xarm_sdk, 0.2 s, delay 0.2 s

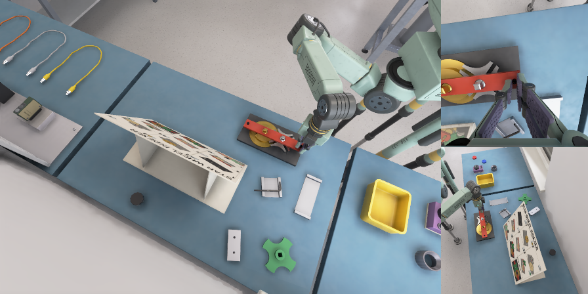R 525 180 60, 0 0 -100, -84 54 0, 8. Base. Camera 823 507 776, -1 -40 -92, -100 -2 2
arm.set_servo_cartesian([525.4, 179.8, 60.1, -179.9, -0.2, -122.8])
arm.set_gripper_position(60)
base.move(0.0, 0.0, 0.0)

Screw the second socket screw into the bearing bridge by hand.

arm.set_servo_cartesian([527.6, 178.0, 59.1, -180.1, 0.0, -141.2])
arm.set_gripper_position(45)
